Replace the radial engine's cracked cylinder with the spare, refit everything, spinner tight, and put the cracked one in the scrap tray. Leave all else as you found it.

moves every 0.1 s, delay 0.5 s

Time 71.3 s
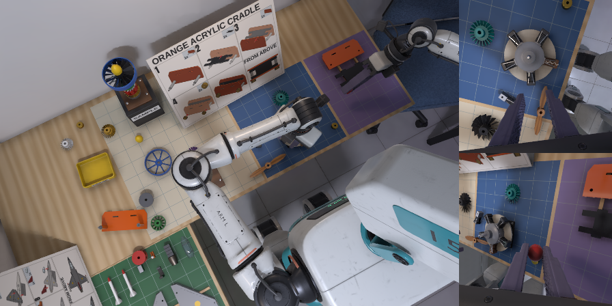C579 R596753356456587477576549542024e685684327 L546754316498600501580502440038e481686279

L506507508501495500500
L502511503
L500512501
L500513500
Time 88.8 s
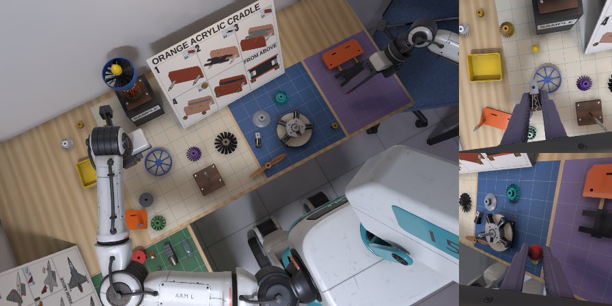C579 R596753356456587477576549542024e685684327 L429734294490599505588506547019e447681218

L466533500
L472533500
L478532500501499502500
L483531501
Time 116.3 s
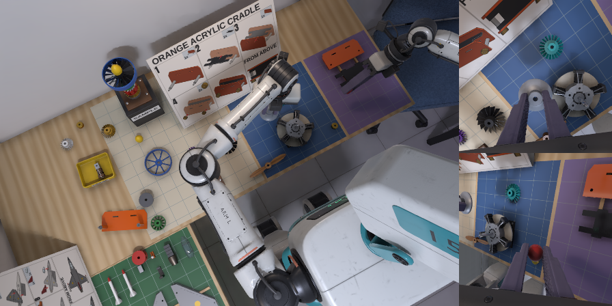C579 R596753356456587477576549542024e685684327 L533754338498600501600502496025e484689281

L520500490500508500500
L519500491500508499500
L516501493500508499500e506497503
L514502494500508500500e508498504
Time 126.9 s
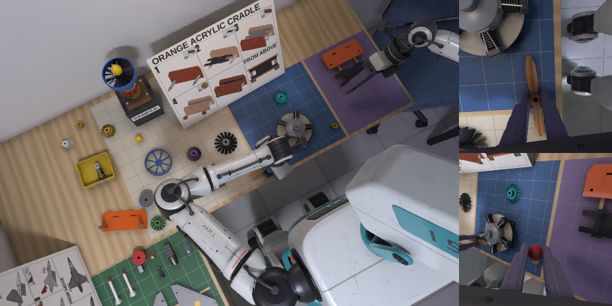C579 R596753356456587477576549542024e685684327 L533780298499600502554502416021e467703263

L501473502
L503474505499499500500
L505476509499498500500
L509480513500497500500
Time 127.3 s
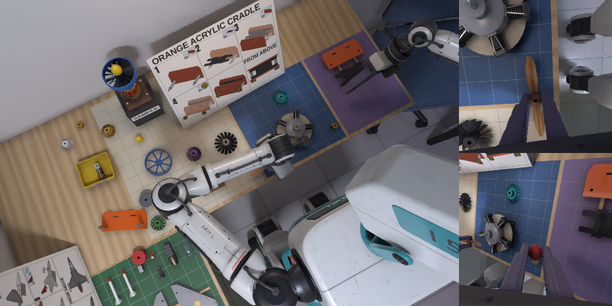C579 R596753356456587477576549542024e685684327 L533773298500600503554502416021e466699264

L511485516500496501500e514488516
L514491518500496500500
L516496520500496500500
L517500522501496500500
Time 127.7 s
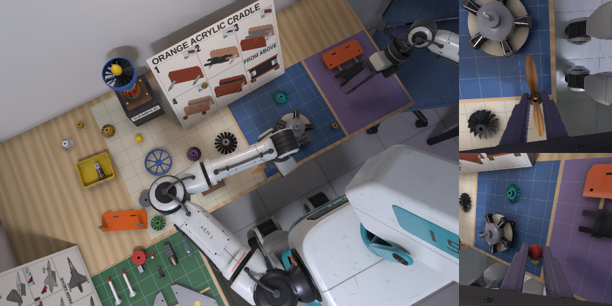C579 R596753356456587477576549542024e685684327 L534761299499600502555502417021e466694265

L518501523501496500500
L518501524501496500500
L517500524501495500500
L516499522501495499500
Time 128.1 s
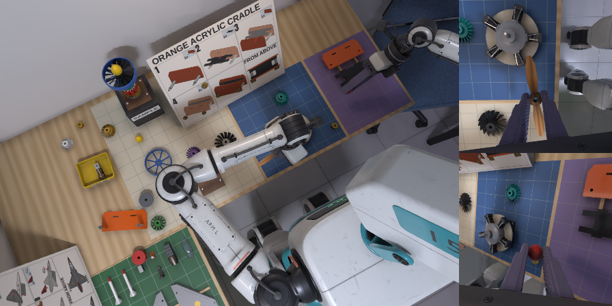C579 R596753356456587477576549542024e685684327 L538755306499600501559502420021e472689272

L515499520501496499500
L514500518500496500500
L513501516500496500500
L510502512501497500500
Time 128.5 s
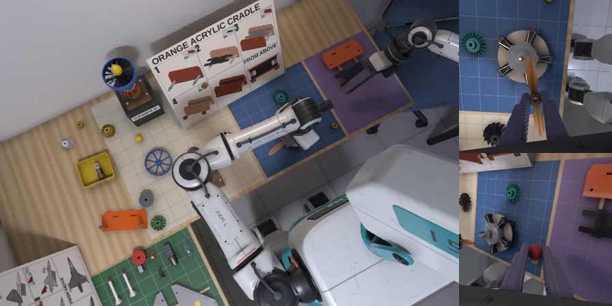C579 R596753356456587477576549542024e685684327 L546755316498600501564502423021e481689279

L506503508501498500500
L503503504
L502503502
hold
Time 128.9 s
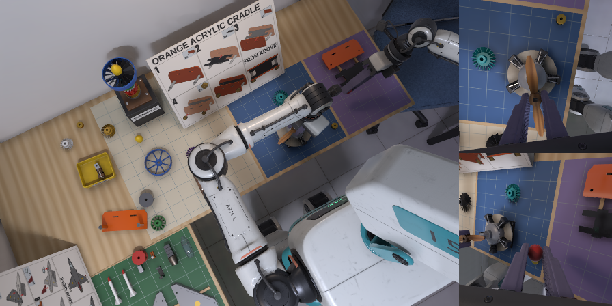C579 R596753356456587477576549542024e685684327 L552754325499600501569502428021e490689284

L500502500
hold
hold
hold
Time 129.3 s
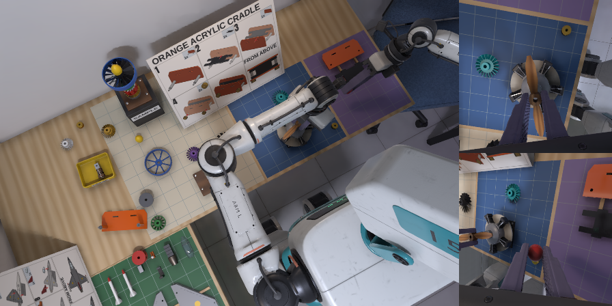C579 R596753356456587477576549542024e685684327 L556756328498600502572502430021e494690286

hold
L500501500
L500503500
L500505500
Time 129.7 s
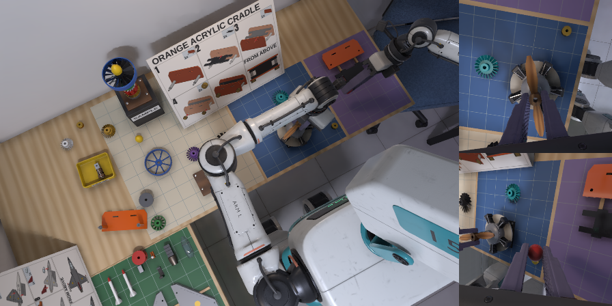C579 R596753356456587477576549542024e685684327 L556756329499600502572502430021e494690286

L500505500
L500505500
L500505500
L500505500
L500505500
L500504500
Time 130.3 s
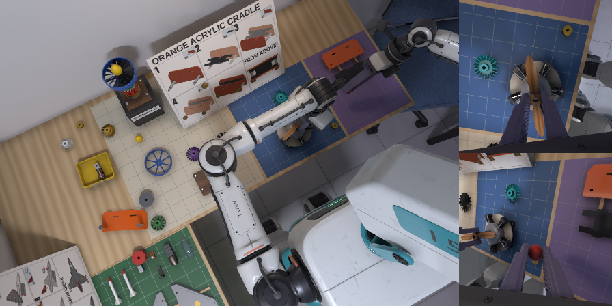C579 R596753356456587477576549542024e685684327 L556758329499600502572502430021e494691286

L500503500
L499502500
hold
hold
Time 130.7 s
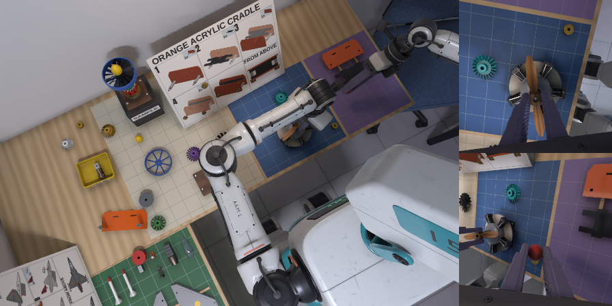C579 R596753356456587477576549542024e685684327 L556760329499600502572502430021e494692286

L499501500
L500502500
L500504500
L500505500
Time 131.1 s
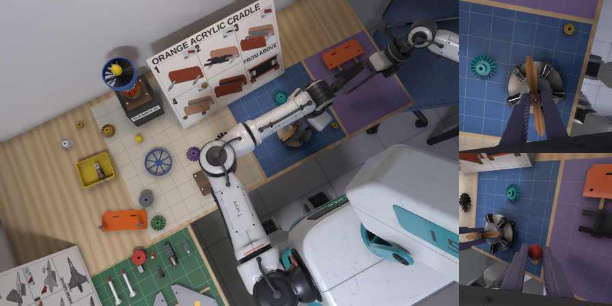C579 R596753356456587477576549542024e685684327 L556761329499600502572502430021e494693286

L500505500
L500505500e500500500
L500504500e501498501
L500503500
L500504500
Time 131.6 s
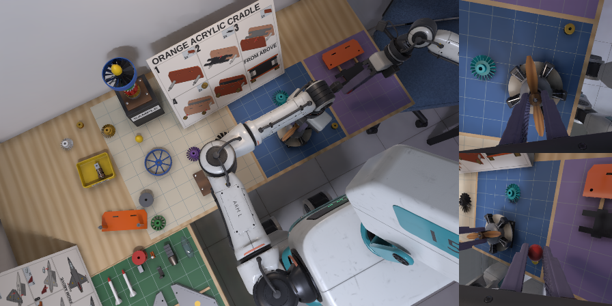C579 R596753356456587477576549542024e685684327 L556762329499600502572502430021e494693286

hold
hold
L500502500
L500501500
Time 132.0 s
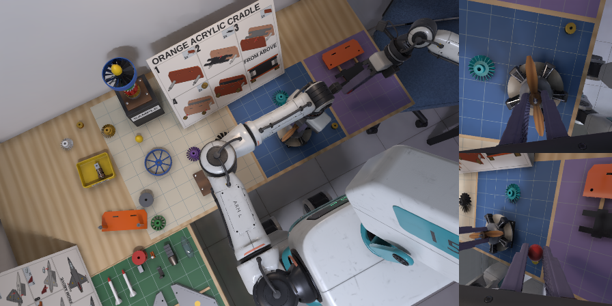C579 R596753356456587477576549542024e685684327 L556764329499600502572502430021e494693286

hold
hold
L500500500500500500529
hold
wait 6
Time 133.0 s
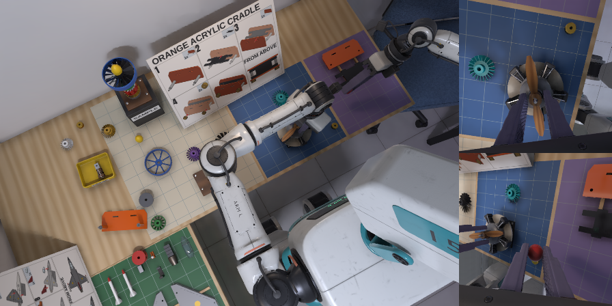C579 R596753356456587477576549542024e685684327 L556764329499600502572502430040e494693286

L501499500500500500510
L500496500
L500492500
L499489501
L499486500
L498484499500500499500
L494483497501501498500
L490481494502502497500
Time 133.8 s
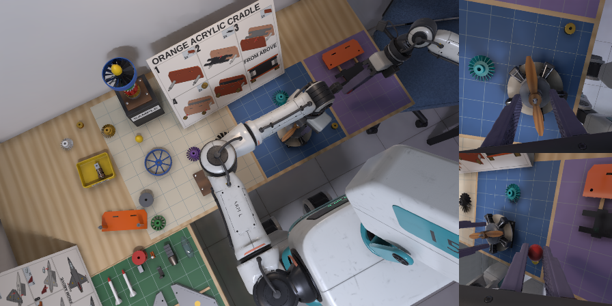C579 R596753356456587477576549542024e685684327 L556763329499600502572502430051e494693286

L486480492503502496500
L484480491504502496500
R500499499501499500500 L480481490504503495500
R500498499501496499500 L477482489504503495500
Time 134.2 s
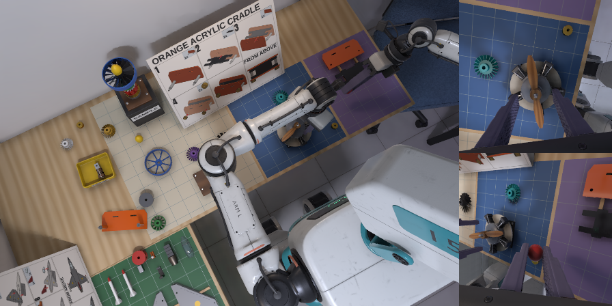C579 R596753356456587477576549542024e685684327 L555757329499600502572502430060e493690286

R498498498503493498500 L476484488504503495500
R495498496504491497500 L475486487504503494500e468496471
R492498494505488497500e490495509 L474488487504503494500e470499469
R490497492506486497500 L473490487504503495500e471503466
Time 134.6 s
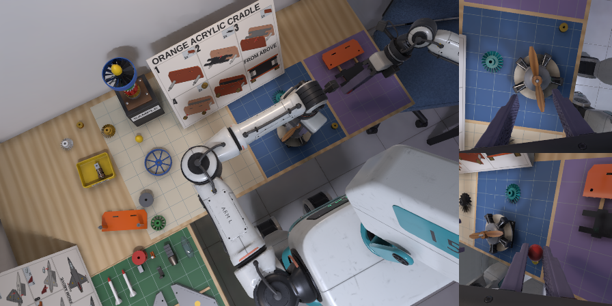C579 R596753356456587477576549542024e685684327 L550748326505600507570502428060e484688281

R487498491506486497500 L474495487504503495500e474505465
R484499489506486496500 L475498488504503495500
R483499487506485496500 L476500487504503495500
R482498486506485497500 L477500487504503494500
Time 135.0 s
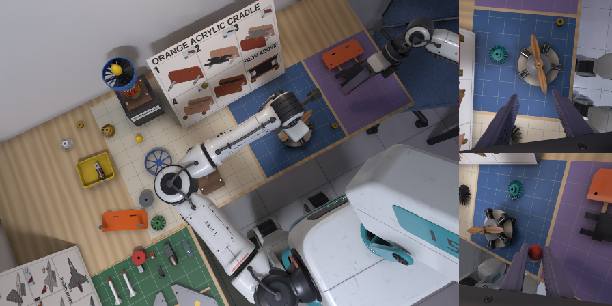C579 R595752355460589477573546551024e683684329 L539741320514598514566501425060e469687269

R480499485506485497500 L480500488504503495500
R478500486507485497500e472494515 L483499491504502495500
R477501485507486497500e471492514 L486499494503502496500
R477501485506486497500 L489500495502502498500
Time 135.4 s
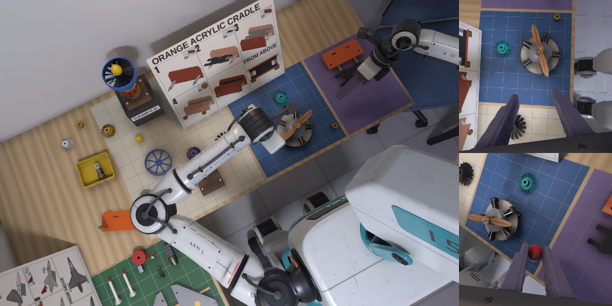C579 R590751352468592477564538567024e677682334 L529738316521596519564502423060e457689254

R478501484506485497500 L494500497501501499500
R479500485506485497500 L498500499
R479500485506486496500
R480500487506486496500
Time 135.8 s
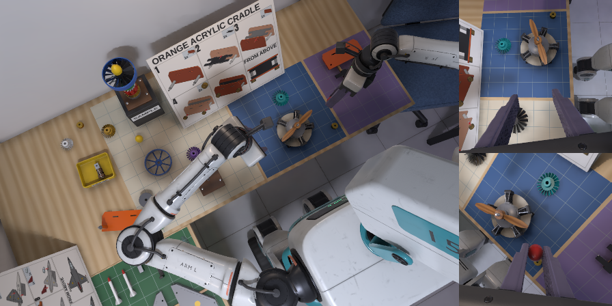C579 R580751345480596481546526585024e667680340 L519738310531592525560502420060e451691237

R481500488506486497500
R483500489506486497500
R485501490506487497500
R486501491505489498500
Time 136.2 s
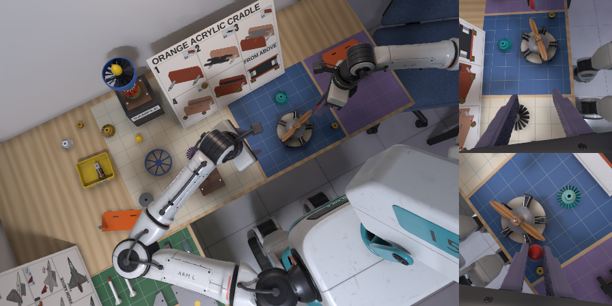C579 R570751338488598487526516595024e653678345 L516738308533591526559502419060e449691232

R489503492503492499500
R492505494502495499500e484497499
R495507496
R497507499
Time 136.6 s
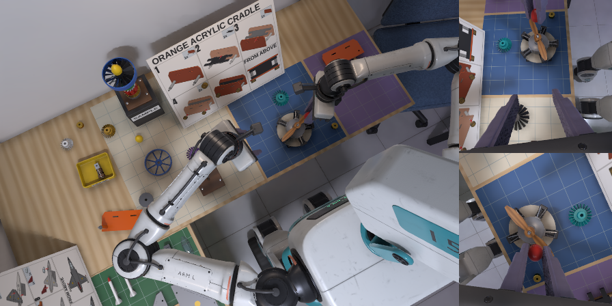C579 R562751332496600495506506600024e638676348 L516738308533591526559502419060e449691232

R499507500
R500507500
R500506500
R500504501
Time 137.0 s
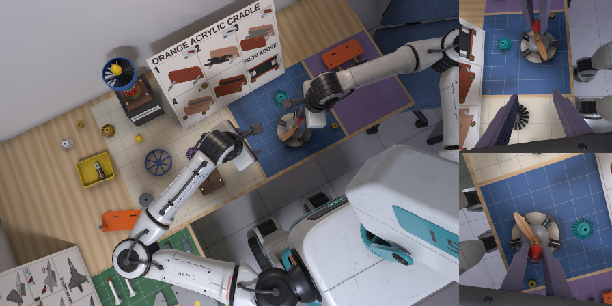C579 R557752329499600500493500600024e629675348 L516738308533591526559502419060e449692232

R500502501
R500501500
hold
hold
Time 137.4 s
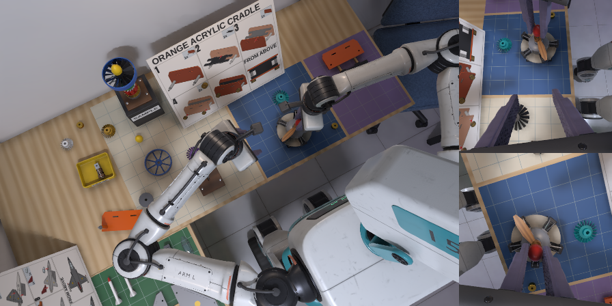C579 R556755328499600500493500600024e628676348 L516738308533591526559502419060e449692232

hold
hold
hold
R500501500
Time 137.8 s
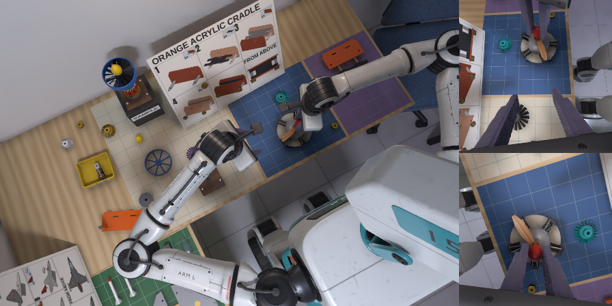C579 R556757328499600500493500600024e628677348 L516738308533591526559502419060e449692232

R500503500
R500504499
R500504499
R500504500
R501505500
R500504499
R501503499
hold
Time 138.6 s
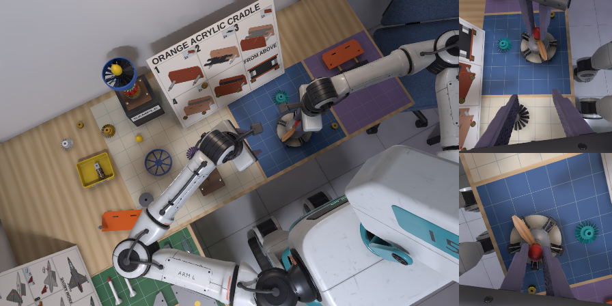C579 R556758328499600500493500600024e628677348 L516738308533591526559502419060e449692232

hold
R501503499500504500500
R501503499500510500500
R501503499500519500500
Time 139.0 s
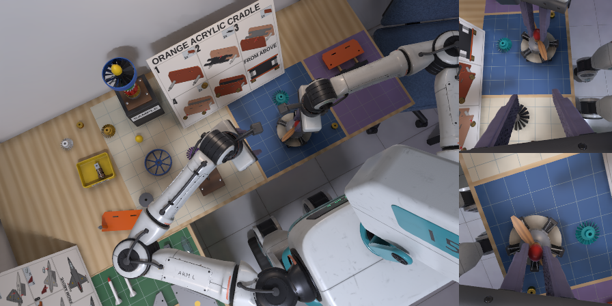C579 R556759328499600500493500600024e628678348 L516738308533591526559502419060e449692232

R501502499500528499500
R500502499500537499500
R500502498500545500500
R500502498500550500500e499498500
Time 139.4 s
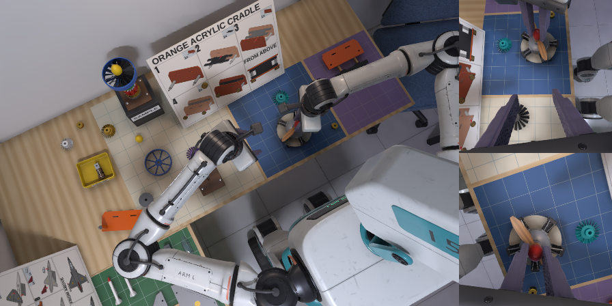C579 R556759328499600501497499600024e628678348 L516738308533591526559502419060e449692232

R500503498499552500500
R500503499499553500500
R500503499500553500500
R501503499500552500500 L499500500
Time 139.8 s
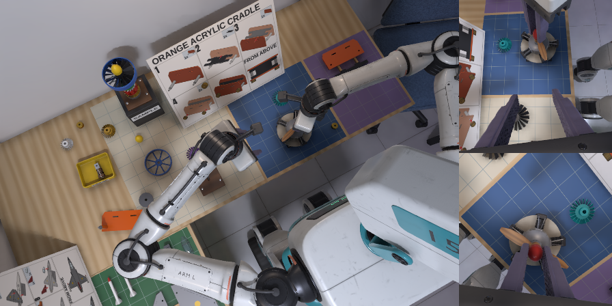C579 R556759329500600501543499590024e628678348 L516738308533591526559502419060e449692232

R501502499499552501500
R501502499499553500500e501499500
R500502499500553500500
R500502499500553500500
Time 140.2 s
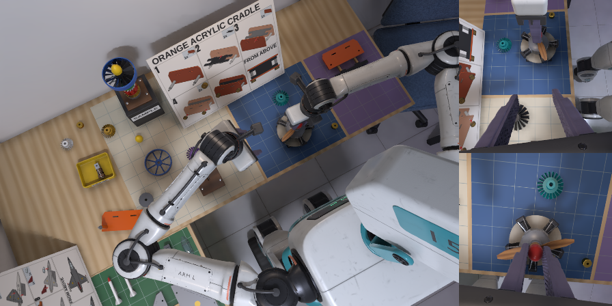C579 R557759329500600501594499534024e628678348 L516738308533591526559502419060e449692232

R500502499500552500500
R500502499500552501500
R500502499500553501500e501500500
R500502499500553500500
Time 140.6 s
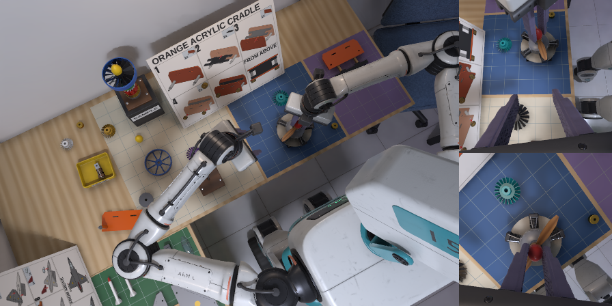C579 R558759329501600501591499458024e628678348 L516738308533591526559502419060e449692232

R500502499500553500500
R500502499500553501500
R500502499500552500500e500498500
R500502499500552500500
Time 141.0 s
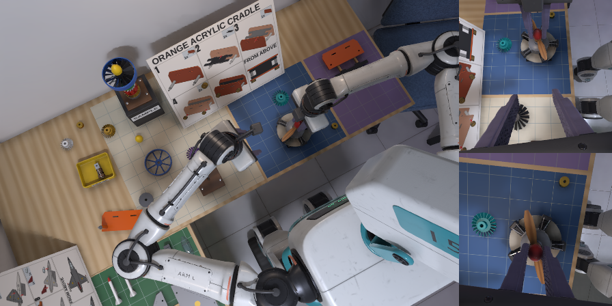C579 R558759328501600500534500406024e628678348 L516738308533591526559502419060e449691232

R500502499500553500500
R500502499500553500500
R500503499500553500500
R500502499500553500500
